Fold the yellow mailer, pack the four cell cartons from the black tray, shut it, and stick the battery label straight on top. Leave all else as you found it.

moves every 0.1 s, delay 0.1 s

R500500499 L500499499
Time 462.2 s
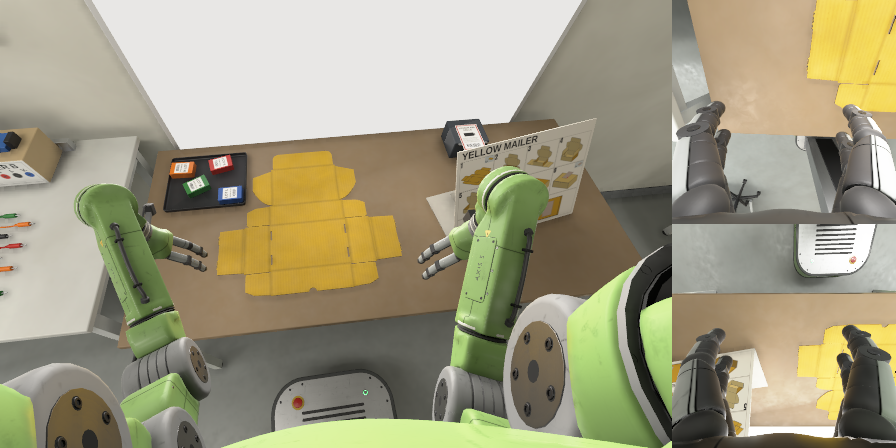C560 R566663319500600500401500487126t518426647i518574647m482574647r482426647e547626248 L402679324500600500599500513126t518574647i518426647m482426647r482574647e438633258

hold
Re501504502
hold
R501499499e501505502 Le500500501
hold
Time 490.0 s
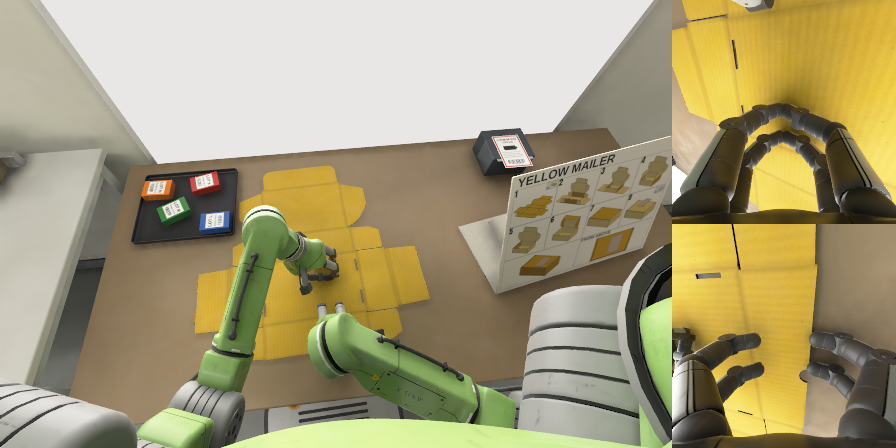C560 R499687286497597524514525404047t518470631i518533631m482533631r482470630e571634241 L494684324542590507410543487000t519502645i518494646m482495646r482504645e451641246

Ri500497501
Ri500497501m500497501
hold
Ri500496501
R500503504m500496501
R500502504
R500501505i500496501
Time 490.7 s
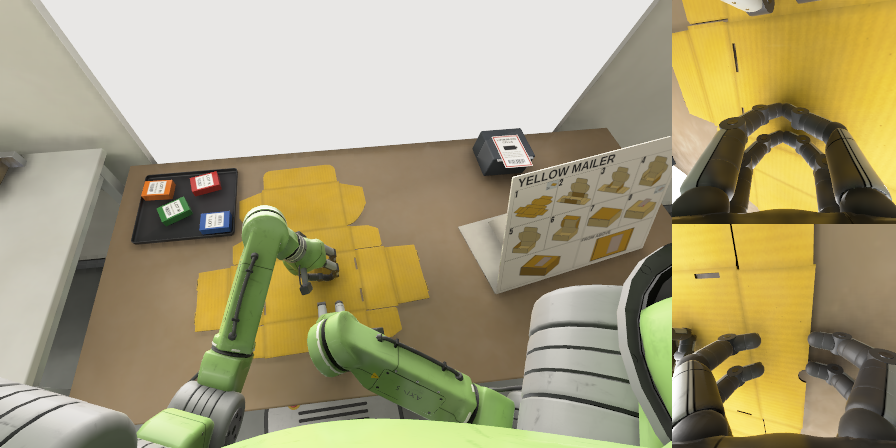C560 R499687286497597524514525404046t518470631i518531631m482531631r482470630e571634241 L494684324542590507410543487000t519502645i518494646m482495646r482504645e451641246

R500500505
R499499504
R499498503i500497500
R499497503
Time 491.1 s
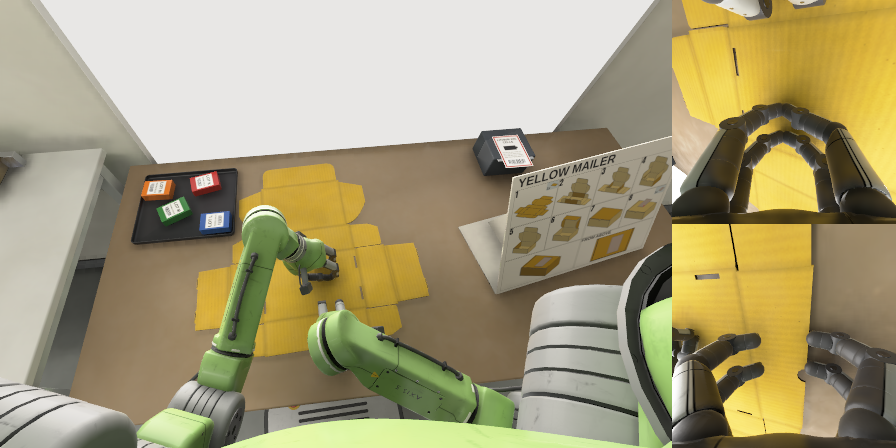C560 R499687287497597525514525404045t518470631i518531632m482531632r482470630e571634241 L494684323542590507410543487000t519502645i518494646m482495646r482504645e451641245

R499496502i500497499m500497499
R499496502i500497498
R499496501
Ri500497498m500497498
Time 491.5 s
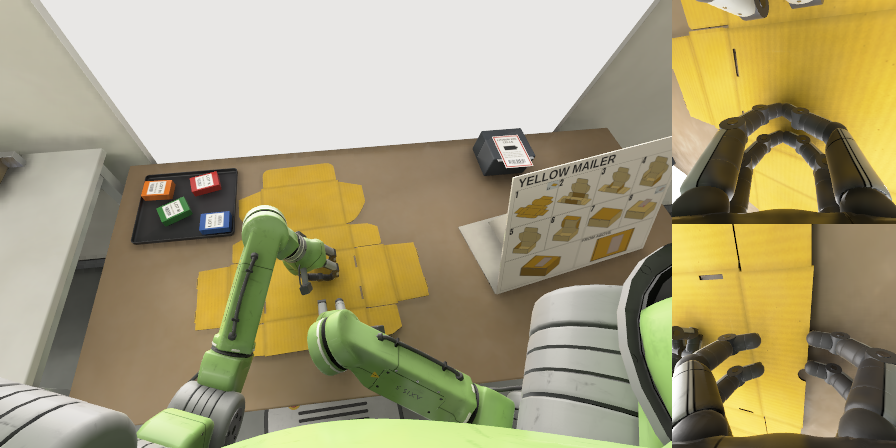C560 R499686287497597525514526404045t518470631i518531632m482531632r482470630e571634241 L494684323542590507410543487000t519502645i518494646m482495646r482504645e451641245

Ri500497498
Rm500497498
hold
R499499502 L500504499
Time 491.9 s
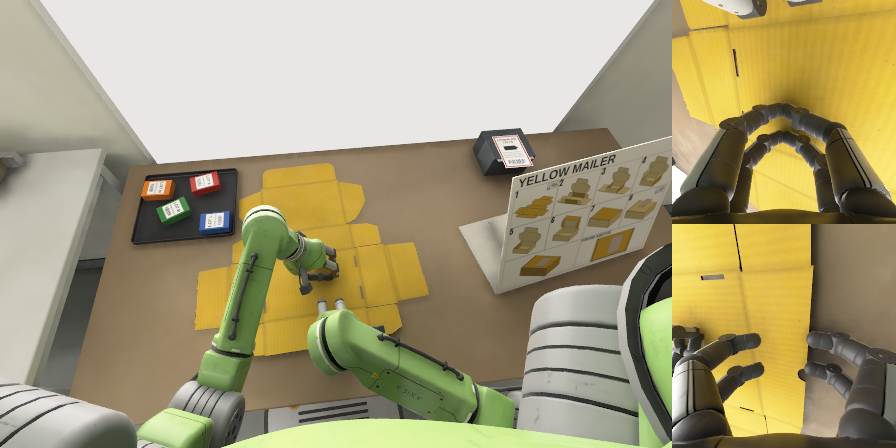C560 R499685287497597526514526404044t518470631i518530631m482530631r482470630e571634241 L494684323542590507410543487000t519502645i518494646m482495646r482504645e451641245

L500506499
R499499503i500500499 L500508499
R499497504i500502501 L500510499
R499495505 L501511498t500472480
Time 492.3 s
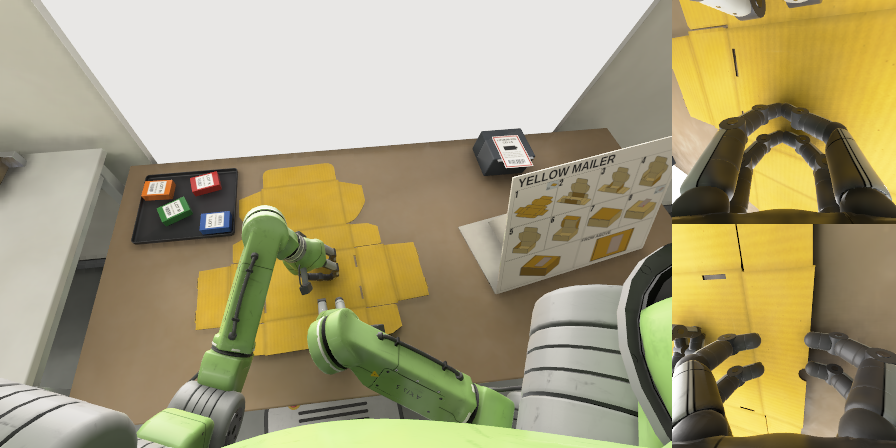C560 R499685288497597526514526405043t518470631i518529630m482530630r482470630e570634241 L494685324542590507411543487000t519502644i518493646m482495646r482503645e451641246

R499494506499500500500m500499500 L501511498
R500494506498500500500m500502500
R500494505497500500500m500502501 Lr500460468
R500494505495500500500 L501511498
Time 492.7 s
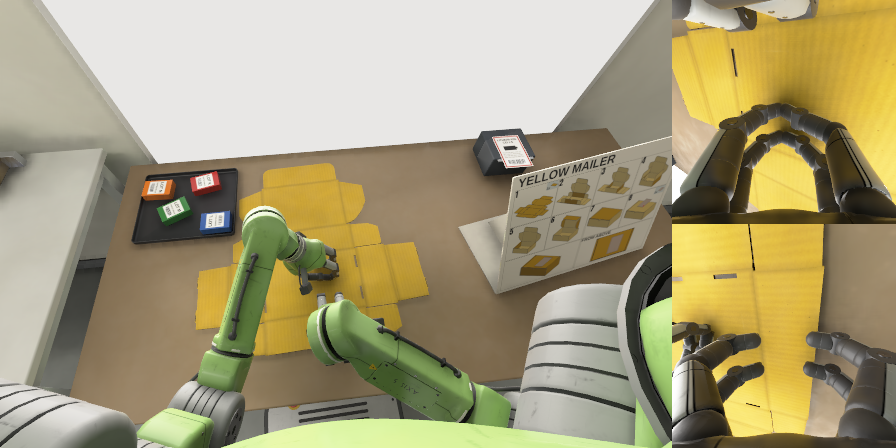C560 R499683290497597524514524404044t518470631i518530631m482529630r482470630e569634241 L494685324542590507411543487000t519501644i518493646m482494646r482503644e451641246

R499493505493500499500
R499493505491500498500
R499494506491500498500
R499494507491500499500
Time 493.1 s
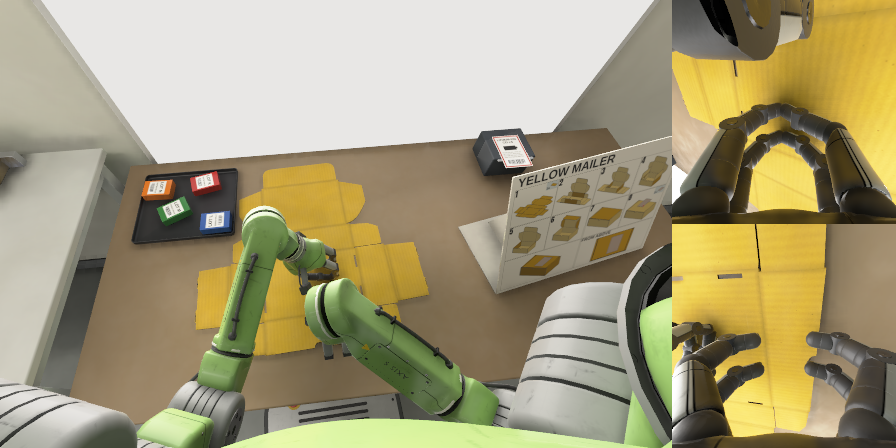C560 R498680291498599514514514402044t518470631i518530631m482530631r482470630e563633241 L494685324542590507411543487000t519501644i518493646m482494646r482503644e451641246

R500496505494500499500
R500498503
hold
hold
